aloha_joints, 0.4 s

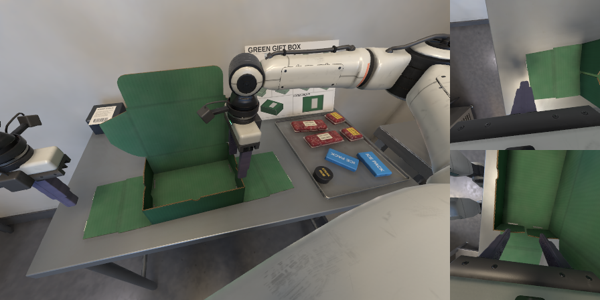R joints 96 52 -97 115 91 -86 -15, 414 -216 91, 2 0 -100, 98 -21 2, 78. L joints 102 39 -112 87 101 -76 33, 515 225 69, 0 -1 -100, -21 -98 1, 0. Torso joints 374. Base. Head -27 47. Camera 138 -35 493, 61 -31 -73, -46 -89 0
[1.783, 0.676, -1.956, 1.524, 1.763, -1.330, 0.579, 0.00, 1.669, 0.909, -1.687, 2.004, 1.595, -1.503, -0.265, 0.61, 0.374, 0.000, 0.000, 0.000, -0.472, 0.821]

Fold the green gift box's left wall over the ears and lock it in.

[1.669, 0.656, -1.975, 1.484, 1.689, -1.236, 0.580, 0.00, 1.645, 0.902, -1.703, 1.986, 1.586, -1.486, -0.276, 0.63, 0.373, 0.000, 0.000, 0.000, -0.472, 0.821]
